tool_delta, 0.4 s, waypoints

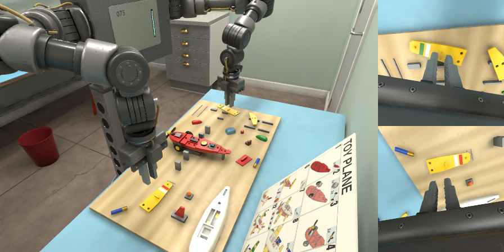R -120 445 427, 0 100 0, 62 0 79, 14. L 155 514 915, 0 100 1, 68 0 -73, 14. Camera 1364, -3 56 82, 100 4 0

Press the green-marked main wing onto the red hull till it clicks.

R500500500 L497502521500499499500
